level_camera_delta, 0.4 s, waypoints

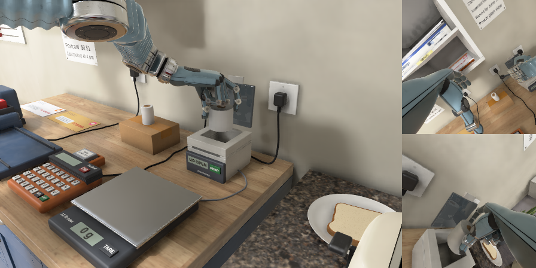R 40 281 772, 17 98 2, 98 -17 11, 35, tips 16 50 129, 17 132 128, 7 70 67, -9 65 58, -22 63 51. L -348 -7 792, 0 100 0, -63 0 -78, 108, tips 16 -23 126, 25 -155 127, 7 -155 127, -11 -156 122, -28 -156 103. Camera 454, -1 41 91, 100 3 0

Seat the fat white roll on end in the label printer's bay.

R504518505500500500485t500514499i501475499m500500499r500500500l501499500 L500500500
